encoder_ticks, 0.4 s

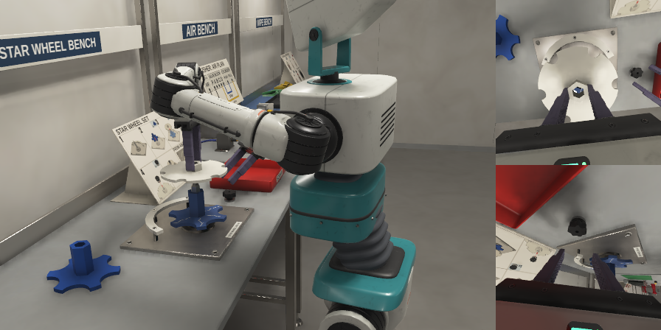R joints 60 79 -79 102 -55 35 -59, 504 -280 92, 44 63 -63, -82 57 0, 66. L joints 105 0 -95 68 -74 91 -102, 484 -47 213, 0 0 -100, 19 -98 0, 44. Torso joints 379. Base. Camera -247 1072 629, 42 -85 -31, -90 -44 -3
2733,2946,1146,3208,1417,2446,1373,66,3242,2050,965,2820,1204,3083,888,44,379,0,0,2048

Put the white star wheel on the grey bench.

2957,2791,1139,3288,1100,2741,1829,66,3286,2236,968,3052,1229,3086,932,31,376,0,0,2048
